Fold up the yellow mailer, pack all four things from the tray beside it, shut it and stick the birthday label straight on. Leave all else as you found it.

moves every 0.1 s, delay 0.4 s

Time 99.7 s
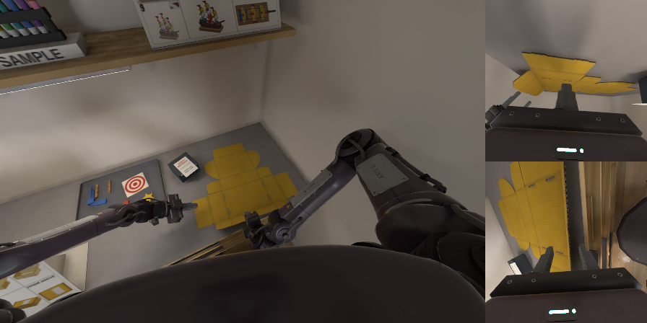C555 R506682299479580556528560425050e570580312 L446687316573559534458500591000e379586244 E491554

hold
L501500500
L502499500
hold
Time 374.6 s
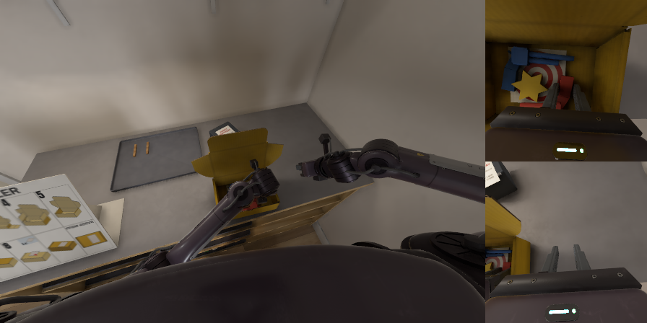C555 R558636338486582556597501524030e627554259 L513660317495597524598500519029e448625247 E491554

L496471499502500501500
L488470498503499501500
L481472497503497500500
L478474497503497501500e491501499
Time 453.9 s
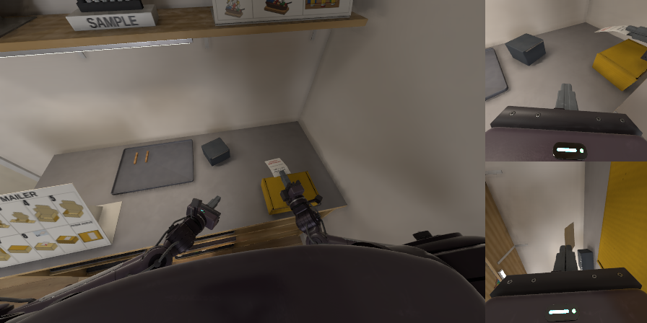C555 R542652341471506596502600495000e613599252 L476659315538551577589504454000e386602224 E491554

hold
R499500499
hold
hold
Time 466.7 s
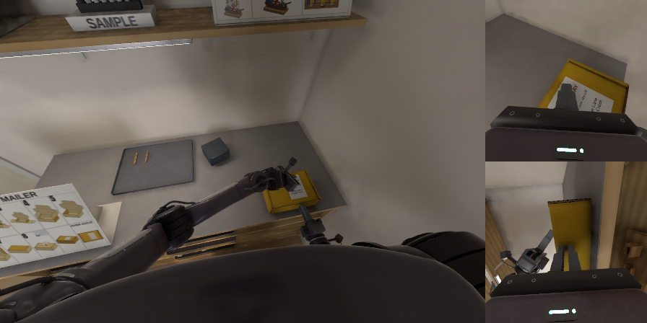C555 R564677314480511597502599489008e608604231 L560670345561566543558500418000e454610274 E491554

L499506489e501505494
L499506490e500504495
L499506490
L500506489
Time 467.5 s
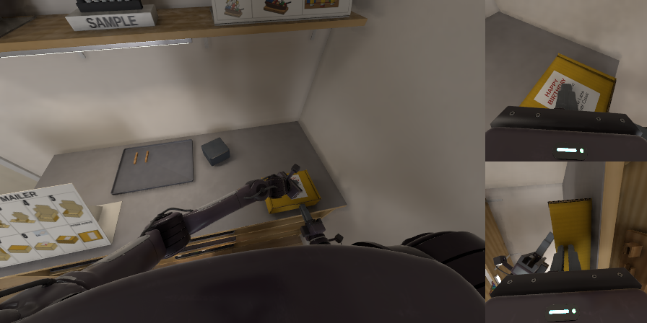C555 R564677314481511597502599489008e608604231 L562670337561566544558500418000e451614270 E491554

L499505489
L498505490
L498505494
L498505497
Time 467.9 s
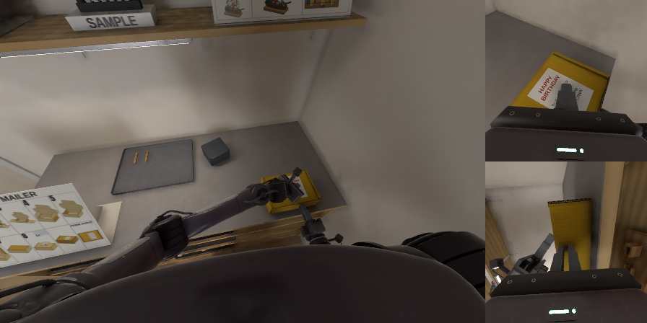C555 R564677314480511597502599489008e608604231 L562670333561566544558500419000e450615268 E491554

hold
hold
L498505496
L498505492
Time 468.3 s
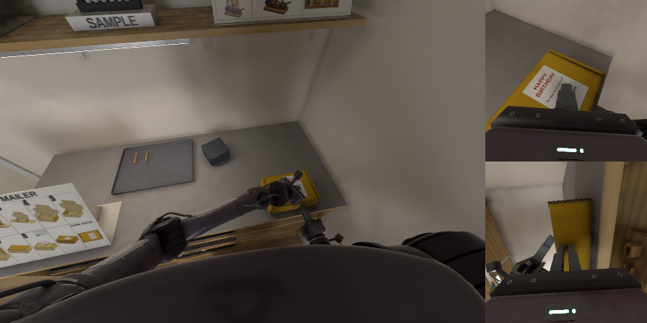C555 R564677314480511597502599489008e608604231 L563670331561566543558500418000e450615268 E491554

L498505491
L499505490
L500505490
L500505490
L499505490
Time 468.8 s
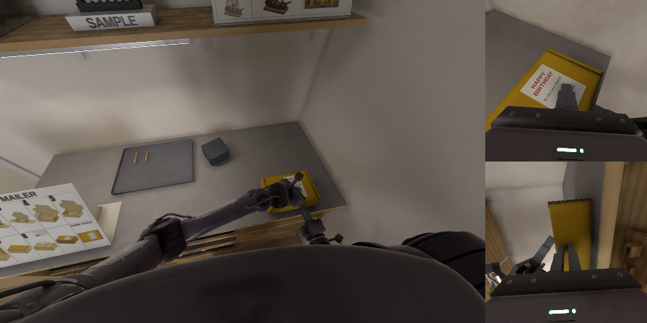C555 R564677314480511597502599489008e608604231 L563670329561566544558500419000e449616267 E491554

L499505491
L499505494
hold
hold
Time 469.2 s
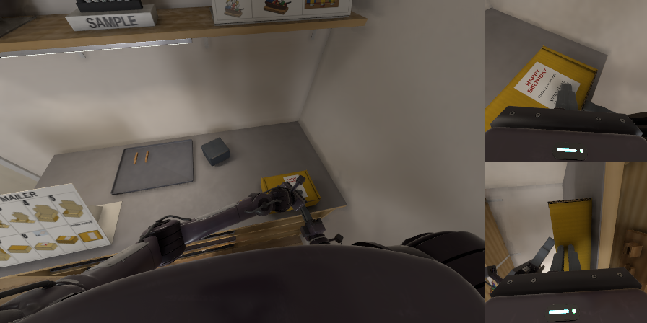C555 R564677314480511597502599489008e608604231 L564670325561566544558500419000e449616266 E491554

hold
R498496493500499500500 L495497498
R496493487 L492489497
R495492484500499500500 L492481497e492501498
R494490484501498500512 L490480497
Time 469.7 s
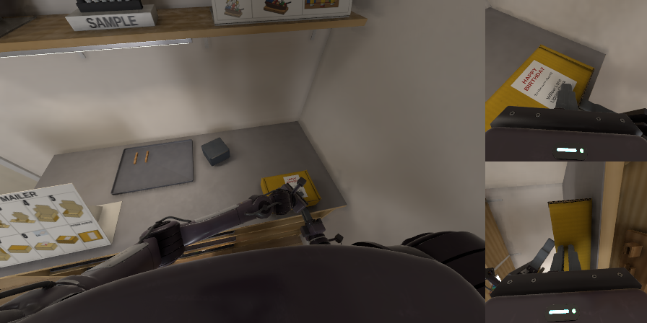C555 R564677314480511597502599489008e608604231 L564670324561566543558500419000e449617266 E491554

R489486488500495500500 L478478495501497498500
R484481494499492500500 L464477494503495497500
R481478496499491499500 L458478493503494497500
R480478496500491499500 L458478494503493496500e461501486
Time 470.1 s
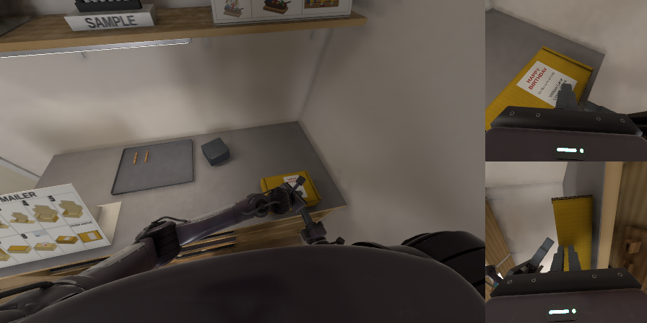C555 R563675309479511597502599489008e609602230 L561666323560567543558500419000e445617265 E491554

R481479496500491500500 L459478494503493496500e463499484
R482479496499491500500 L460477494503493497500e463496485
R481479496499490500500 L459476494503493497500
R479480497500490499520 L458479493503493496500
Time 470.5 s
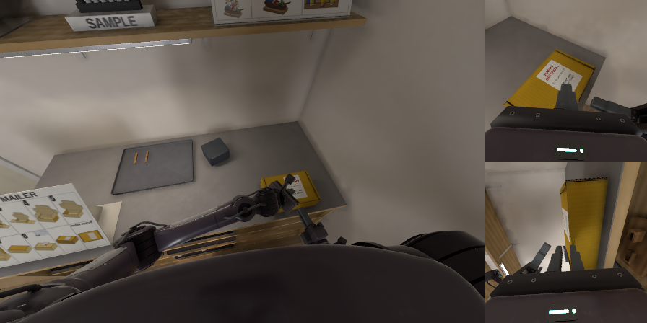C555 R557667306470512595504599488020e615596232 L548657321560564549563500422000e431618262 E491554

R472484501504489498500 L455485492504493497500
R464488505508487496500 L453490490504492497500
R460490508510487495500 L454493488504492497500
R459491508510487496500 L455494488504492498500
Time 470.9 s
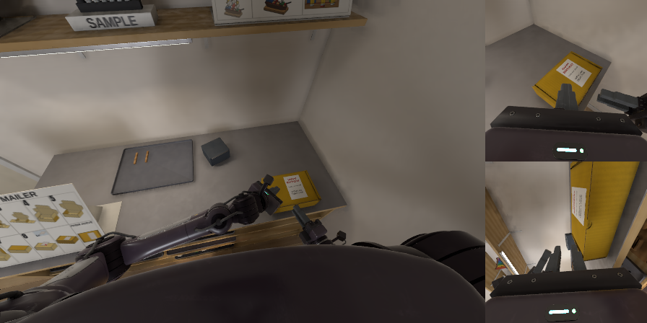C555 R548657305455514588506599488027e621586239 L528645318557558559572500430000e410615253 E491554

R460491508510487496500 L455493490505491498500
R460491507510486495500 L455494490505491498500
R460492507509486495500 L455493488504491498500
R460492507509487496500 L456493487504491497500
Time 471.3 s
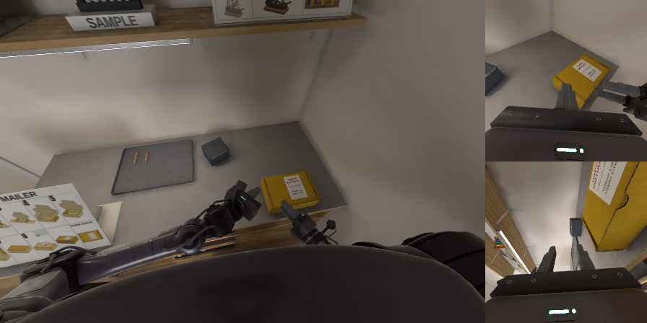C555 R535653307442508581513599499040e621588241 L511641314553552567578500438000e398610246 E491554

R460492507510487495500 L455493488505491497500
R461492507510486495500 L455493489505492498500
R463492507509486495500 L454494490504492498500
R463492506509487495500 L454494490504491498500
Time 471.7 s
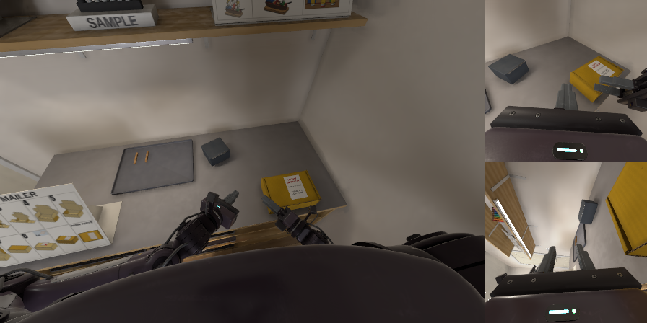C555 R515648311425500567517597519040e617595248 L489638309544546577587501450000e383598231 E491554

R463492506510487495500 L455493489504491498500
R462493504510486495510 L457494489504492498540
R461497501509486495500 L463496490504492498540
R460501499509487495500 L469499491503492499540
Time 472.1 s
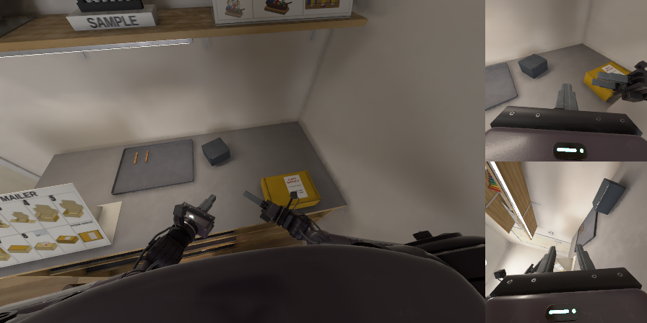C555 R498645314413497550518591537040e612600256 L469635304535539585592501461000e375584222 E491554

R460502498509487495500 L472500491502492500540
R462501498510487495500 L472500490502492500540
R462500498510487495500 L472501489503492500531
R462501498509487495500e471502533 L472501489503492500500
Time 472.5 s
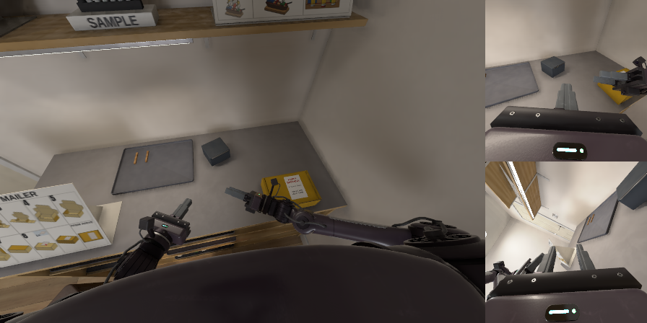C555 R483643316406497533516584552040e607603264 L453633300527534590596500472000e372575217 E491554

R463502498509487495500 L472500489502493500500
R463502498510487495500 L472500490502493500500
R462501497510487495500 L473500490503492500500
R462500497510487495500 L474500489503492500500
